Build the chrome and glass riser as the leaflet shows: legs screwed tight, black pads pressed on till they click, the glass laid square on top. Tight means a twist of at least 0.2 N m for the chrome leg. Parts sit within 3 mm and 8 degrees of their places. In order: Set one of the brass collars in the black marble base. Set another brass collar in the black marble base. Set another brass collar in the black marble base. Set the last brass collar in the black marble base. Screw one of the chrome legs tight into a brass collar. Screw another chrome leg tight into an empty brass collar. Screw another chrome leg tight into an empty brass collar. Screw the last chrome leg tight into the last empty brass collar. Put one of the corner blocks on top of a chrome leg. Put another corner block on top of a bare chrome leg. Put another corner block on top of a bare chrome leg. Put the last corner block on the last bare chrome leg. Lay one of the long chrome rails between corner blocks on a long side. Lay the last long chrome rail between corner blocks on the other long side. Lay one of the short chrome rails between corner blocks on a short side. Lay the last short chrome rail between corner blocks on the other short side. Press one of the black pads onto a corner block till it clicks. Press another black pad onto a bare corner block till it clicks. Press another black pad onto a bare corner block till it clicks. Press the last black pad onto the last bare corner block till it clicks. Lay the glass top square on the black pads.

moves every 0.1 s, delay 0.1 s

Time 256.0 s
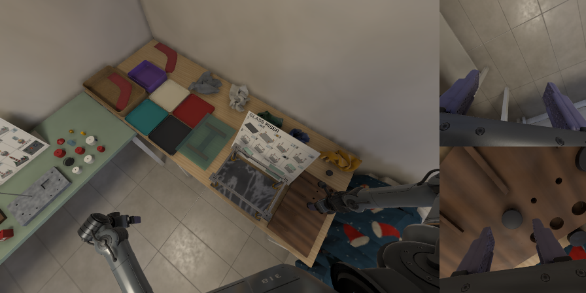C568 R633738262500600501592499540057e642595262 L397709239500600501405500469094e461651176 E483568

R500509499
R499518499
R498522499
R500521501
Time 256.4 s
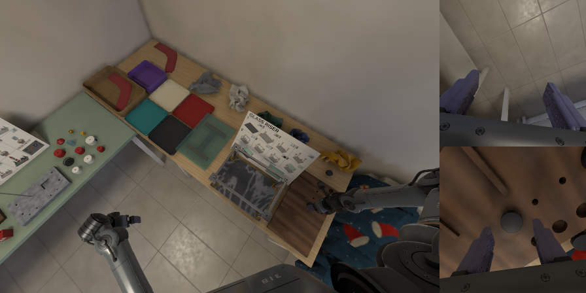C568 R633743261500600501592499540057e640598262 L397709239500600501405500469094e461651177 E483568

R501518501
R500513500
R500507500
hold
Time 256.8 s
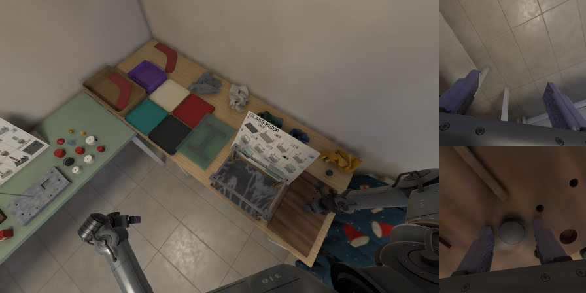C568 R633750262500600501592499540057e635606263 L397709239500600501405500469094e461651176 E483568

hold
R500500500500500500469
hold
hold
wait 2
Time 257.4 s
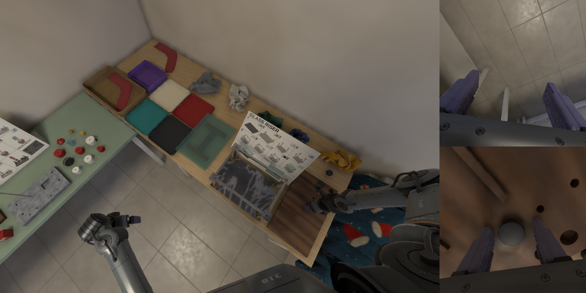C568 R633751262500600501592499540053e635607263 L397709239500600501405500469094e461651176 E483568

hold
hold
hold
R500490500
R500478500
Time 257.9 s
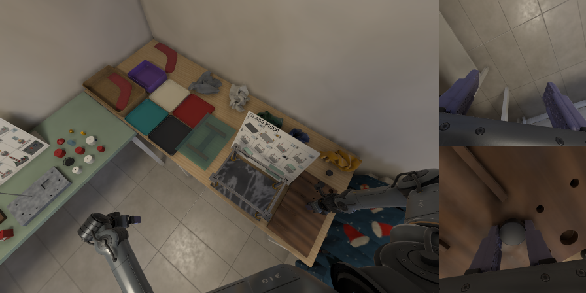C568 R633751262500600501592499540036e635607263 L397709239500600501405500469094e461651176 E483568

R501466501
R497458501
R484453504
R470451506
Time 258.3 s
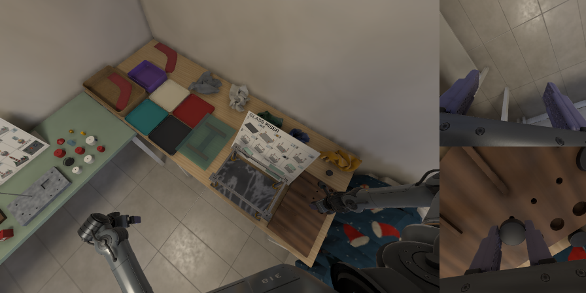C568 R632737262501600502592499540036e642593261 L397709239500600501405500469094e461651177 E483568

R458453508
R453456509
R449457510
R448457510
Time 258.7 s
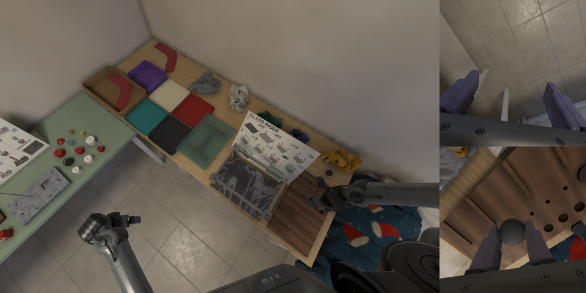C568 R616716265501600502592499540036e648579256 L397709239500600501405500469094e461651177 E483568

R450458512
R451460514
R446467515
R440474515e475520542
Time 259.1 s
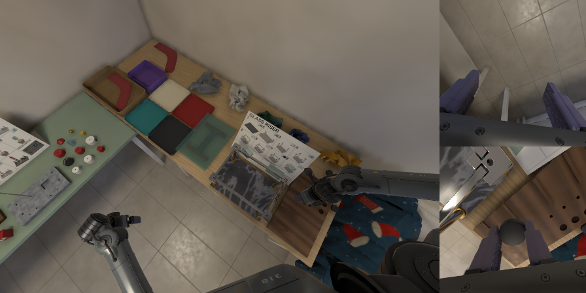C568 R592695271500600502592499540036e647578260 L397709239500600501405500469094e461651176 E483568

R437483514
R438490515
R437497514
R436499515
